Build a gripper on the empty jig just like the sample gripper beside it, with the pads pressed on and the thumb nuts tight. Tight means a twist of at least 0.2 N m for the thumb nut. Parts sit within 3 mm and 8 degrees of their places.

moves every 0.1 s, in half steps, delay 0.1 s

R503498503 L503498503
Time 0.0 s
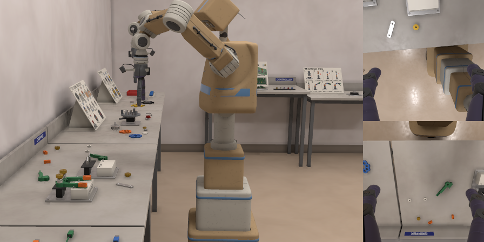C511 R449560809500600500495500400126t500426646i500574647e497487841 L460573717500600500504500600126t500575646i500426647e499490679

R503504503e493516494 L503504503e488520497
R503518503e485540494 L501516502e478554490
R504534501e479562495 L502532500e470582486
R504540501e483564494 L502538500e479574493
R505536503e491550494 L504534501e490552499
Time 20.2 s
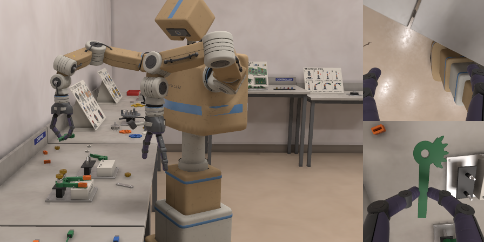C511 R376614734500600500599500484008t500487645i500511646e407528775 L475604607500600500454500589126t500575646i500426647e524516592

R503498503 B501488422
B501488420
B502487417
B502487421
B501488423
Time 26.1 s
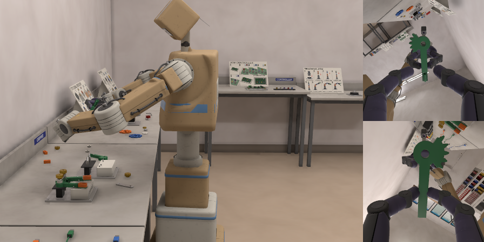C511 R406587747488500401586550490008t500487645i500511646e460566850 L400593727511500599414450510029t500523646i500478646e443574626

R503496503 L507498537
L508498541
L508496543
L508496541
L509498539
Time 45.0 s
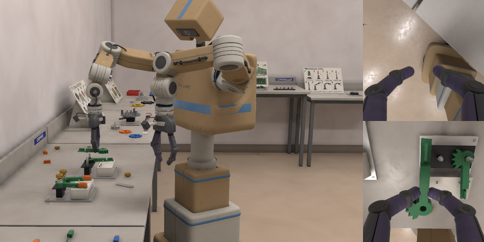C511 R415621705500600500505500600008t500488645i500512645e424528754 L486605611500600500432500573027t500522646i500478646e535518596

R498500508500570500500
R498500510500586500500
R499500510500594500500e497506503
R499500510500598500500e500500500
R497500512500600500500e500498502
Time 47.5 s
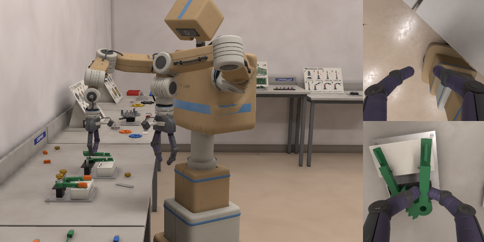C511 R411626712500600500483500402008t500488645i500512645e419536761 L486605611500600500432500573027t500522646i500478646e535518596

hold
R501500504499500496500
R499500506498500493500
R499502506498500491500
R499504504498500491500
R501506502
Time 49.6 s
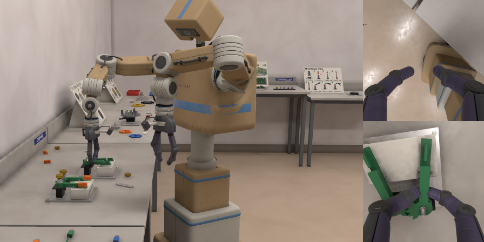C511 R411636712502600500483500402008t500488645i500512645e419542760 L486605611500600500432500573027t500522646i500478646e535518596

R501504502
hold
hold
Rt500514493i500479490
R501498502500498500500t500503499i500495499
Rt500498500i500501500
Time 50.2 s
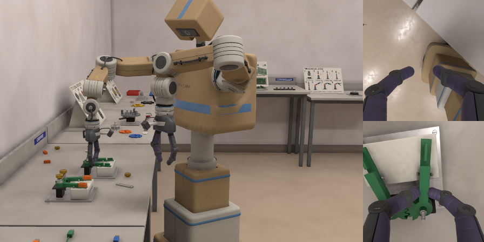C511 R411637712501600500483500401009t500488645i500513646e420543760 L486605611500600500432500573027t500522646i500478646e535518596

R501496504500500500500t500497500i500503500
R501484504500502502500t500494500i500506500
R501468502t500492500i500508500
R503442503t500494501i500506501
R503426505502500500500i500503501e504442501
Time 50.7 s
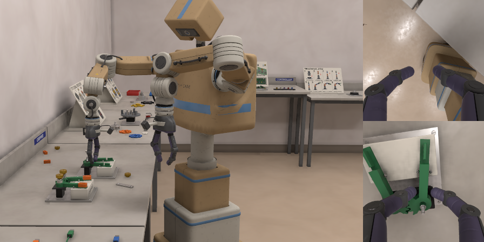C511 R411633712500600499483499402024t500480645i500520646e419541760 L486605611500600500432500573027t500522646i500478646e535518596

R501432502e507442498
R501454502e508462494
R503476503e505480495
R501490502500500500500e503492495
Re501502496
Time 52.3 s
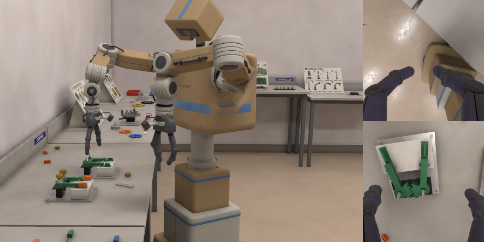C511 R411621712500600500483500402126t500426647i500573647e420530761 L486605611500600500432500573027t500522646i500478646e535518596

Ri500501500
R500498506t500506500i500494500
R499500518500498500500t500512500i500487500
R495504536500496500500t500512500i500488500
R488508565500492500500t500509500i500489500
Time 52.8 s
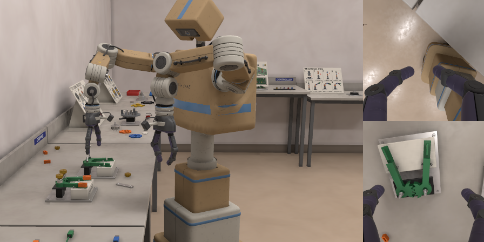C511 R411621714500600500483500401113t500434647i500564647e420530762 L486605611500600500432500573027t500522646i500478646e535518596

R481512592500488500500t500507500i500489500
R478514612500484500500t500505500i500488500
R475516622500484500500t500505500i500489500
R474518625500484500500t500506500i500488496e498500605
R474518625500484498500t500508499i500488491
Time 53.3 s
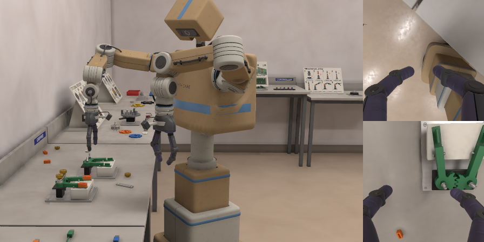C511 R405626740499600500495500400086t500445647i500547647e415531784 L486605611500600500432500573027t500522646i500478646e535518596

R475516624500484498500t500508500i500486485
R474518627502484500500t500508497i500489488
R476518626502482500500t500508494i500490493
R476518626502482500500t500508491i500491497
R474516625500484500500t500511488i500494499
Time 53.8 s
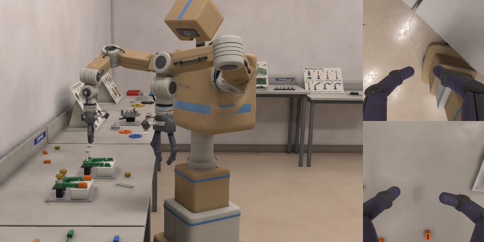C511 R398631772500600500511500401053t500459642i500528631e419533811 L486605611500600500432500573027t500522646i500478646e535518596

R473516623500484502500t500511490i500496500e536532575
R475518624501484502500t500509493i500498500
R476518628502482500500t500506497
R475516622502482500500t500505499
R476516620502484500500t500499502i500499500
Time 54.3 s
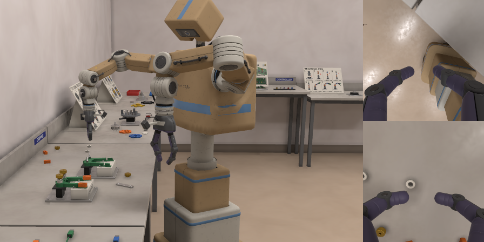C511 R390636804501600499525499403033t500473630i500523631e429540830 L486605612500600500432500573027t500522646i500478646e535519596

R474518617501484502500t500503500i500499500
R479518608501486502500i500500499e504522507
R483518584501488502500i500501500e499522498
R490516555501492502500
R495514528
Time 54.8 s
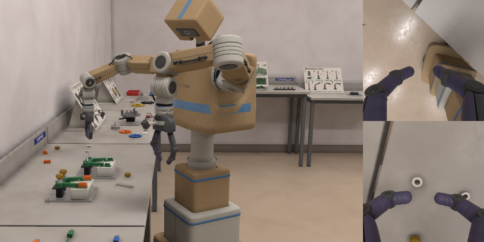C511 R385642831501600499537499407030t500476630i500522630e432544834 L486605612500600500432500573027t500522646i500478646e535518596

R499508506502498500500
R502502499
hold
hold
hold
hold
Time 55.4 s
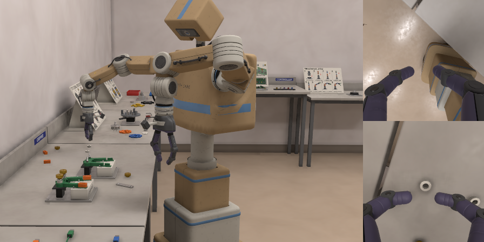C511 R384644833500600500538500408030t500476630i500523631e431546833 L486605612500600500432500573027t500522646i500478646e535518596

hold
R501496494
R502496492
hold
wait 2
R504502499
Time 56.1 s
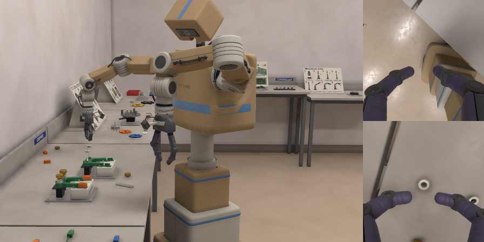C511 R384644832500600500538500408030t500476630i500523631e431546833 L486605612500600500432500573027t500522646i500478646e535518596

R504510499
R504520499
R506528500
R506530500
R504526499500500502500
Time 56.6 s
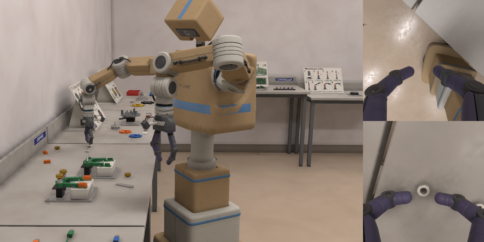C511 R384649832501600500538500408030t500476630i500523631e430548832 L486605612500600500432500573027t500522646i500478646e535518596

R502518499
R502508500t500504500i500495500
R502502500
Rt500504500i500495500
Rt500503500i500495500
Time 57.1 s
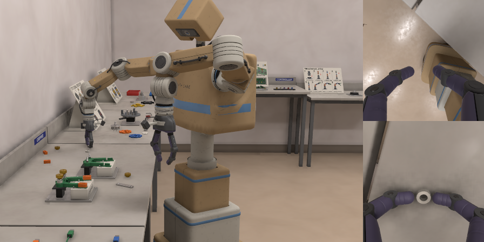C511 R384653832500600500538500408023t500480630i500519630e430550831 L486605611500600500432500573027t500522646i500478646e535518596

Ri500495500
Rt500503500i500495500
Rt500499500i500499500
Rt500501499i500497498
Ri500496498
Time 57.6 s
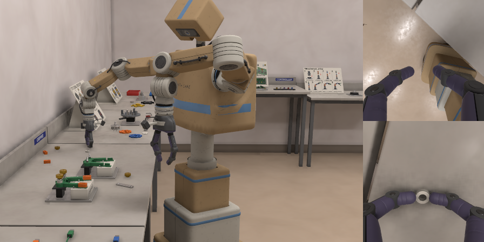C511 R384653832500600500538500408017t500481630i500515630e430550831 L486605611500600500432500573027t500522646i500478646e534518596

Rt500503499i500495498
Rt500503499
hold
Rt500503499
R502494499
R502492499
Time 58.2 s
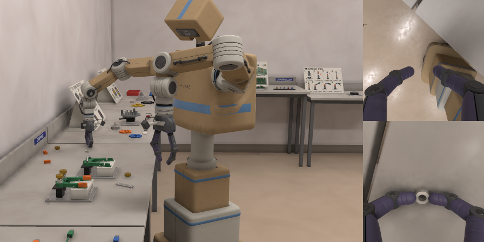C511 R384653832500600500538500408016t500482629i500514630e430550831 L486605612500600500432500573027t500522646i500478646e534518596

R502490499
R504486499
R504480499
R503472497
R504466484502498500500
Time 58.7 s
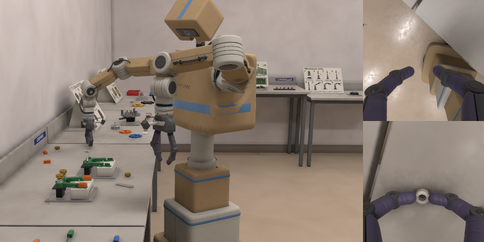C511 R385651832500600500538500408016t500482629i500514630e431549832 L486605612500600500432500573027t500522646i500478646e535518596

R507464465502496500500
R511466439500492500500
R517470411500486500500
R520474390500484500500
R522476382500482498500
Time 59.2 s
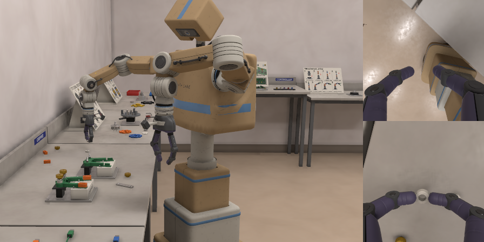C511 R387643818499600501545501411015t500482629i500514630e431545833 L486605612500600500432500573027t500522646i500478646e534518596

R523478378499482498500
R523478378499482498500
R523478378498482500500
R522478380500482500500e460486430
R522478380500482500500
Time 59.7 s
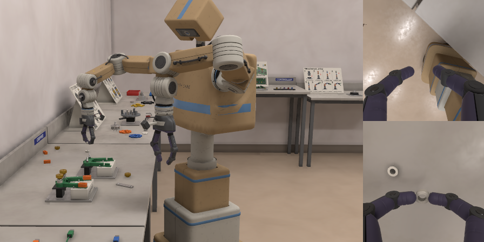C511 R391638789499600501557501418015t500482629i500514630e425544824 L486605611500600500432500573027t500522646i500478646e534518596

R521478377499482498500
R522480380499482498500
R523478378498482500500
R523478376500482500500e478482391
R522478380500482500500e488474385
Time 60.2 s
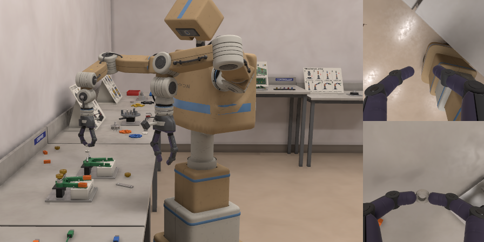C511 R397633757500600501570501428015t500482629i500514630e416541802 L486605611500600500432500573027t500522646i500478646e534518596

R520478381500482500500e496480386
R520480381498482500500e506488386
R521488386498484500500
R519492393498484501500
R515500417498488501500
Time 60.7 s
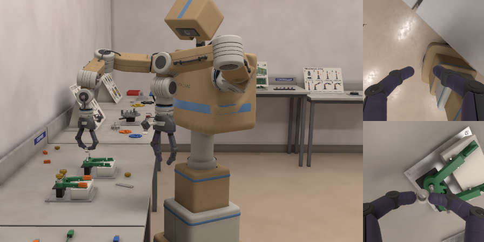C511 R402629726500600501580500440015t500482629i500514630e416537773 L486605611500600500432500573027t500522646i500478646e535518596

R510508445498492501500
R507512471500496500500
R504510491
R502506500
R501502504498500501500
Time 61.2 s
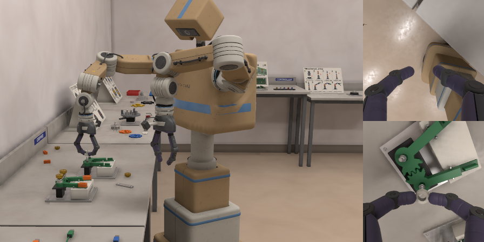C511 R404631712500600501584500446015t500482629i500514630e420539759 L486605611500600500432500573027t500522646i500478646e535518596

R501498504
hold
hold
hold
R501498504
R500498506
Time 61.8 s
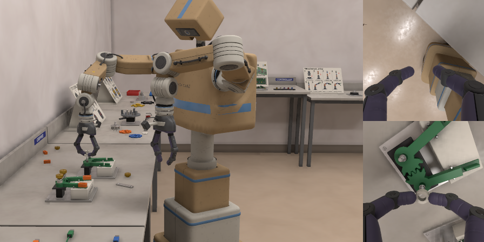C511 R404631712500600500584500446015t500482629i500514630e420539759 L486605611500600500432500573027t500522646i500478646e535518596

R502500509
hold
hold
hold
R501498502505500505500
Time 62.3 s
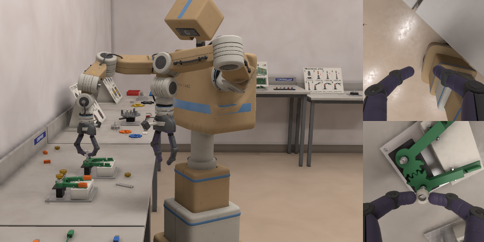C511 R404632713500600500584500446015t500482629i500514630e420539760 L486605611500600500432500573027t500522646i500478646e535518596

R503498503510500511500
R504500501507500512500
R504500501504500507500
R503502503
R501506504
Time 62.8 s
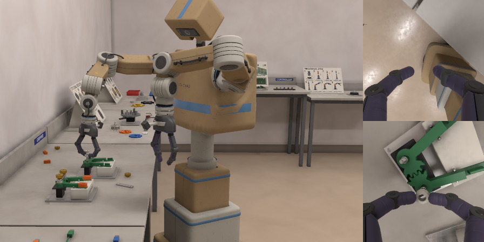C511 R404632713493600505584509446015t500482629i500514630e421539757 L486605611500600500432500573027t500522646i500478646e535518596

R501508504
R501510502
R501508502
R501508502
R501508504
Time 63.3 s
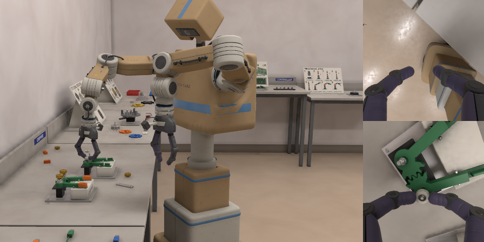C511 R404635713493600505584509446015t500482629i500514630e421541756 L486605611500600500432500573027t500522646i500478646e535518596

R501510504
R501508502
R503508503
R503506503t500503499i500495498
R501498502i500496499
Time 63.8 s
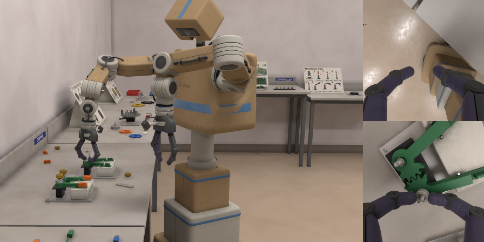C511 R404637713493600505584509446014t500483629i500513629e421543756 L486605611500600500432500573027t500522646i500478646e535518596

hold
hold
hold
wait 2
R503498503
Rt500501500i500498500
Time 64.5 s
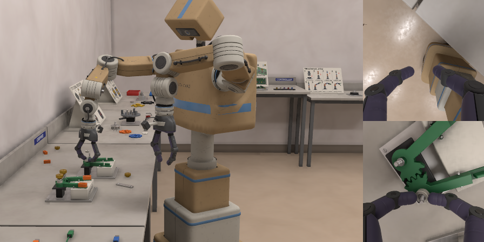C511 R404637713493600505584509446014t500483629i500513630e421543756 L486605611500600500432500573027t500522646i500478646e535518596

R503498503500498500500t500500499i500501500
Rt500498500i500503500
R501498504498500500500t500496500i500505500
R501492504497502497500t500493500i500508500
R501486504497500495500t500496501
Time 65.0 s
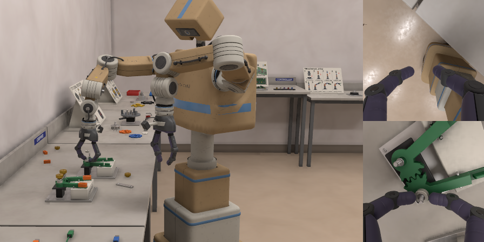C511 R404637713493600505584508446020t500480629i500517630e421542756 L486605611500600500432500573027t500522646i500478646e535518596

R501478504497500495500i500504501
R500470508497500495500i500502501
R495466526495500495500
R492470547495500495500
R486478577495500495500
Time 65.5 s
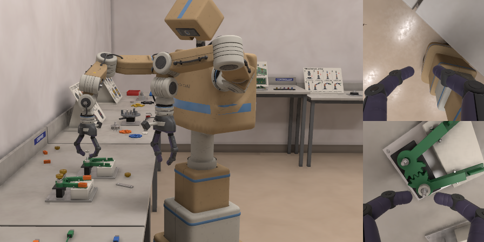C511 R404632715497600502584504446029t500477630i500522631e419539761 L486605611500600500432500573027t500522646i500478646e535518596

R482488601497500495500
R480500617
R479510621
R481514623e498502603
R479516621e507504593
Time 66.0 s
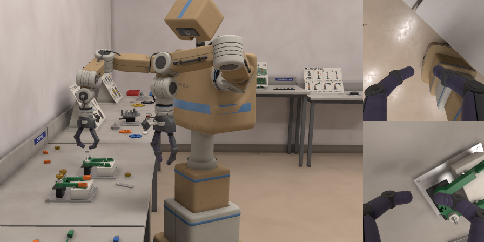C511 R398631743500600500584500446029t500477630i500522631e415538791 L486605611500600500432500573027t500522646i500478646e535518596

R479516623e511504594
R478518625e516506589
R479516621
R479518623500500500500
R479518621
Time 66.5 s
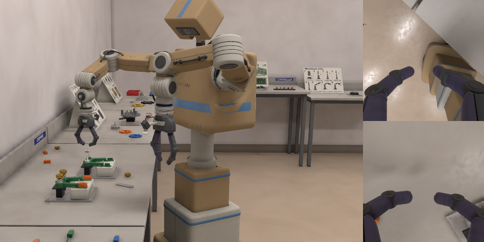C511 R392635774500600500584499446029t500477630i500522631e420539815 L486605611500600500432500573027t500522646i500478646e534518595

R481516621
R481516613
R483518599
R487518575
R493518552
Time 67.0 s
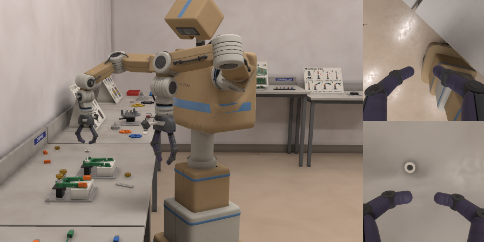C511 R388640800501600499584499446029t500477630i500522631e426542826 L486605612500600500432500573027t500522646i500478646e534518595

R498512524
R502508509
hold
hold
hold
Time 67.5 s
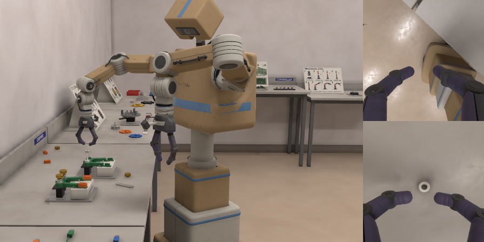C511 R386644808501600500584499446029t500477630i500522631e427544827 L486605611500600500432500573027t500522646i500478646e534518596

hold
R502496499
R503496495
hold
R503496497
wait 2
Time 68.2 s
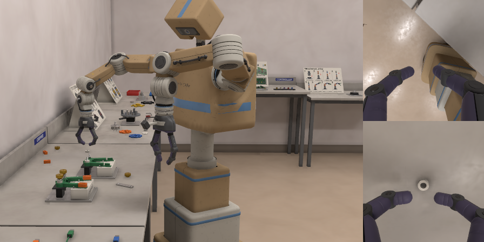C511 R386644807500600500584499446029t500477630i500522631e427544827 L486605611500600500432500573027t500522646i500478646e534518596

R502506500
R502518500
R504530501
R504536501
R504532501
R502520500501500502500t500506500i500495500
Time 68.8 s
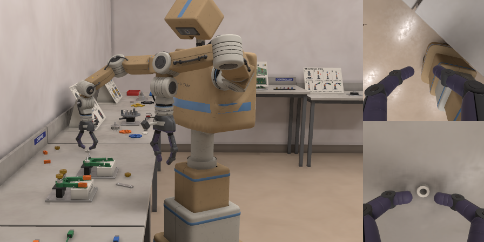C511 R386650807501600500584499446029t500477630i500522631e426547825 L486605611500600500432500573027t500522646i500478646e534518596

hold
R502500500500498502500i500495500
R502498500500500500500t500502500i500495500
Rt500502500i500495500
Rt500498500i500499500
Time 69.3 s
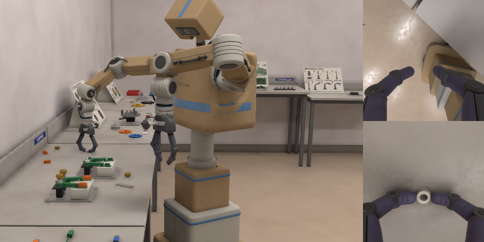C511 R386653807500600500585500447018t500483630i500517631e426548825 L486605611500600500432500573027t500522646i500478646e534518596

Rt500500499i500497498
Rt500501498i500496497
Rt500504499i500495498
Rt500503499
hold
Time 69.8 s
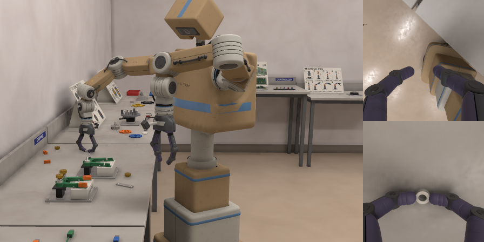C511 R386653807500600500584500446016t500482629i500515629e425548824 L486605611500600500432500573027t500522646i500478646e534518596

Rt500503499
R502494499
R502490499498500501500
R502488500
R504484501
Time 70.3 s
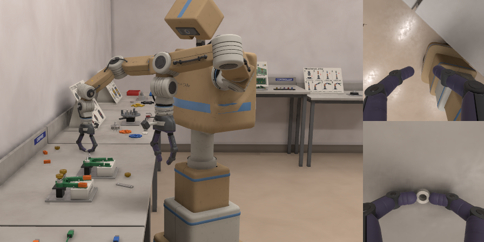C511 R386652807500600500584500446015t500483630i500515630e426548825 L486605611500600500432500573027t500522646i500478646e534518596

R504476499
R504468493
R506462475
R513462456
R519464424
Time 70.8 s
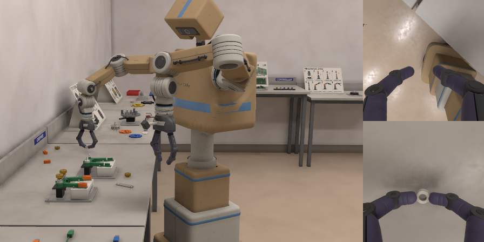C511 R387647805499600499584500446015t500483630i500515630e427545827 L486605612500600500432500573027t500522646i500478646e534518596

R523468401
R527470385
R528472383500500498500
R529472377
R531472378e466486415
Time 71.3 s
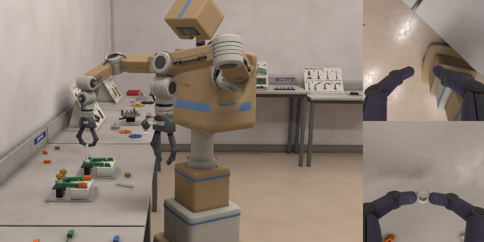C511 R392639780499600500584500446015t500483630i500515630e422543818 L486605611500600500432500573027t500522646i500478646e534518596

R531470380
R528470381
R529470377
R528474383e490480394
R526478391e498476394
